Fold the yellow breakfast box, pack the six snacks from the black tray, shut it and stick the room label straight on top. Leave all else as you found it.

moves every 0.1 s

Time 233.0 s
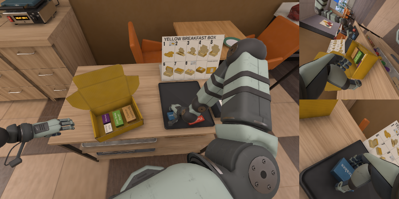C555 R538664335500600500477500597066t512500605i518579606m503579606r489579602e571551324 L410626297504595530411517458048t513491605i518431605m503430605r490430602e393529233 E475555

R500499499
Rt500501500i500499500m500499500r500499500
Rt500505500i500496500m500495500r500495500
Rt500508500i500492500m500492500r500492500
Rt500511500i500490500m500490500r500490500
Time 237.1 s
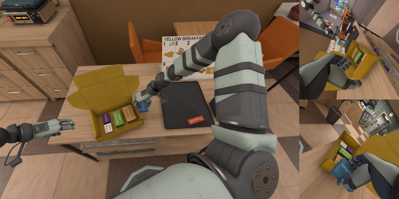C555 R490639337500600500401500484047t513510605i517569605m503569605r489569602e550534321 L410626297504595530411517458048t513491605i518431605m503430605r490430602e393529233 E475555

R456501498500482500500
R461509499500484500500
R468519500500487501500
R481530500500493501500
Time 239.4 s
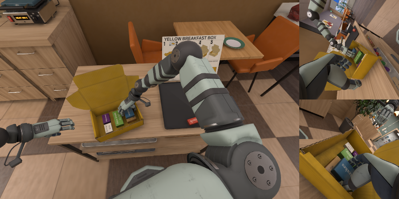C555 R471657337500600500409500458060t513503605i517575605m503575605r489575602e530554326 L410626296504595530411517458048t513491605i518431605m503430605r490430602e393529233 E475555

R505458499500501500500
R514454497500506500500e523462492
R524461496500511500500
R532477496500515500500
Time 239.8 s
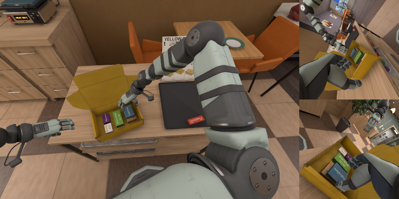C555 R477639336500600500406500466058t513504605i517575605m503574605r489575602e539538323 L410626296504595530411517458048t513491605i518431605m503430605r490430602e393529233 E475555

R537492497500517500500
R539499497500519500500
R539500496500519500500
R539500496500519500500
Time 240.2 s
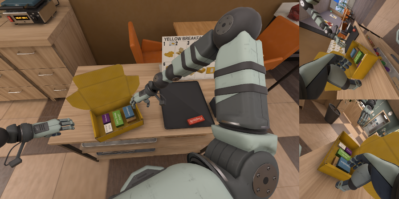C555 R492637335500600500400500494058t513504605i517575605m503574605r489575602e553532320 L410626296504595530411517458048t513491605i518431605m503430605r490430602e393529233 E475555

R540500496500519500500
R540501495500519500500
R539502495500518500500
R540504495500519500500
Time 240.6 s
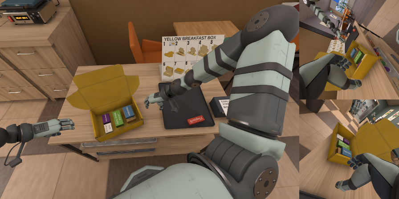C555 R510638333499600500403499522058t513504605i517575605m503574605r489575602e568530316 L410626297504595530411517458048t513491605i518431605m503430605r490430602e393529233 E475555

R540505495500519500500
R539506495499519499500
R538507496500518499500e530506487
R538508496500518500500
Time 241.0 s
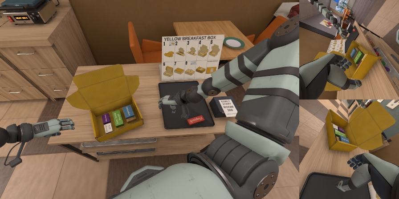C555 R524640332500600500411500546058t513504605i517575605m503574605r489575602e583532310 L410626297504595530411517458048t513491605i518431605m503430605r490430602e393529233 E475555

R539508496500519500500
R540507496500519500500
R540507496500519500500e513501490
R539508496500519499500e501498498
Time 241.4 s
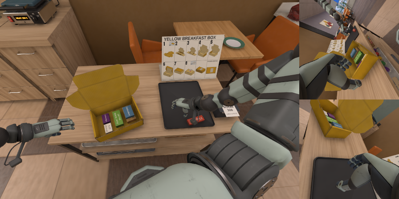C555 R544644330499600500431499572058t513504605i517575605m503574605r489575602e592534304 L410626297504595530411517458048t513491605i518431605m503430605r490430602e392529233 E475555

R538508496500519499500e496498502
R538507496500519500500e498500502
R539506496500519500500e499502502
R539506496500519500500e503504501
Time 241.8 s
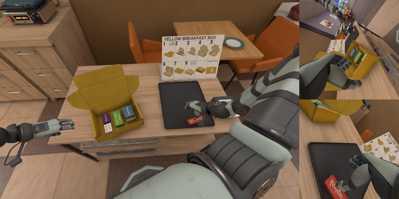C555 R559647329499600500451500587058t513504605i517575605m503574605r489575602e592533304 L410626297504595530411517458048t513491605i518431605m503430605r490430602e393529233 E475555

R536506497500517500500
R522504498501510499500
R507501499501504499500
hold
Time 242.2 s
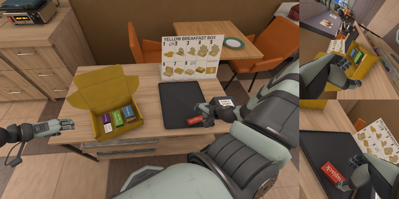C555 R570649328500600500470500595058t513504605i517575605m503574605r489575602e594535304 L410626297504595530411517458048t513491605i518431605m503430605r490430602e392530233 E475555

hold
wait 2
R500500499
R499500499
hold
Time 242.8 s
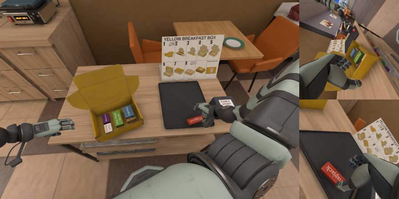C555 R570649328500600500470500595058t513504605i517575605m503574605r489575602e594535304 L410626297504595530411517458048t513491605i518431605m503430605r490430602e392530233 E475555

hold
hold
R501516497t500503500i500497500m500496500r500497500
R501533497t500505500i500495500m500495500r500495500
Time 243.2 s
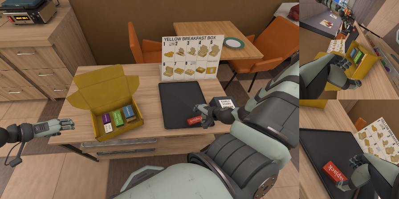C555 R570654328500600500470500595055t513505605i517573605m503572605r489574602e596538304 L410626297504595530411517458048t513491605i518431605m503430605r490430602e393529233 E475555

R502535498t500502500i501500500m500499500
R502527499500500500500t500512500i500494500m500497500
R500515498t500501500i500499500m500499500
Rt500506500i500496500m500497500
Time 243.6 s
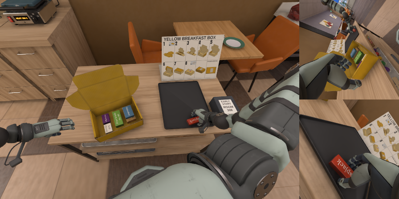C555 R570665327500600500470500595045t513512605i518569605m503570605r489570602e602552303 L410626297504595530411517458048t513491605i518431605m503430605r490430602e392530233 E475555

Rt500497500i500501500m501500500
hold
Rt500501500i500498500m500498500r500498500
Rt500506500i500494500m500494500r500495500
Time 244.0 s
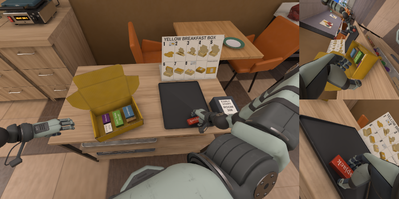C555 R570664327500600500470500595044t513511605i518568605m504568605r489569602e603552303 L410626297504595530411517458048t513491605i518431605m503430605r490430602e392530233 E475555

Rt500509500i500491500m500491500r500492500
Rt500504500i500490500m500490500r500490500
Rt500504500i500494500m500495500r500495500
Rt500503499i500498499m500500499r500495500
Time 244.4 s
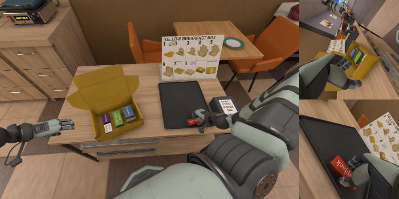C555 R570664327500600500470500595031t513516605i518560606m504560606r489560602e603552303 L410626297504595530411517458048t513491605i518431605m503430605r490430602e393530233 E475555

Rt501514497i500496499m500499499r500496500
Rt502522494i499491497m500496498
R500497499t501523493i499488497m500494498r501496499
R501486499t501522493i500486496m500493498r501495498
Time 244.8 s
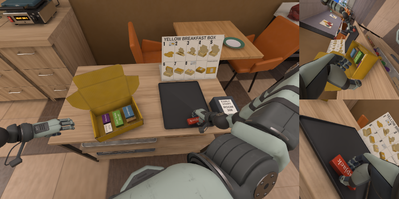C555 R570664327500600500470500595029t514519604i517561605m503560605r489559603e602552303 L410626297504595530411517458048t513491605i518431605m503430605r490430602e392530233 E475555

R500472500i500486497
R495460499500497500500e476456502
R489454499500494500500r500497499e472451497
R480464500500489500500e474462498
